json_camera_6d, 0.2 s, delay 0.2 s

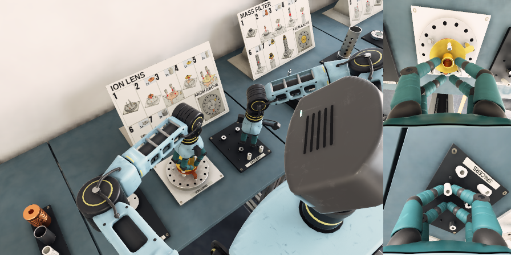R 216 47 1070, 4 63 77, -34 73 -59, 8, tips 18 -11 130, 19 13 131, -19 6 128, -19 -6 128. L -6 115 943, 2 63 77, 76 -51 40, 24, tips 19 21 131, 19 -19 131, -19 -9 127, -19 11 128. Base. Camera 892, -4 -63 -77
{"right": {"position": [0.216, 0.047, 1.070], "rotation": [0.939, 0.242, -0.246, -0.342, 0.735, -0.586], "gripper": 0.008, "thumb": [0.018, -0.011, 0.130], "index": [0.019, 0.013, 0.131], "middle": [-0.019, 0.006, 0.128], "ring": [-0.019, -0.006, 0.128]}, "left": {"position": [-0.006, 0.115, 0.943], "rotation": [-0.645, -0.580, 0.496, 0.763, -0.510, 0.396], "gripper": 0.024, "thumb": [0.019, 0.021, 0.131], "index": [0.019, -0.019, 0.131], "middle": [-0.019, -0.009, 0.127], "ring": [-0.019, 0.011, 0.128]}, "base": [0.000, 0.000, 0.000]}

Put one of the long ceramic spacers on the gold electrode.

{"right": {"position": [0.216, 0.044, 1.066], "rotation": [0.939, 0.242, -0.245, -0.342, 0.736, -0.585], "gripper": 0.000, "thumb": [0.018, -0.002, 0.126], "index": [0.019, -0.003, 0.124], "middle": [-0.019, -0.003, 0.124], "ring": [-0.019, 0.003, 0.123]}, "left": {"position": [-0.006, 0.112, 0.938], "rotation": [-0.645, -0.580, 0.497, 0.764, -0.510, 0.396], "gripper": 0.030, "thumb": [0.019, 0.023, 0.131], "index": [0.019, -0.023, 0.131], "middle": [-0.019, -0.022, 0.131], "ring": [-0.019, 0.023, 0.131]}, "base": [0.000, 0.000, 0.000]}
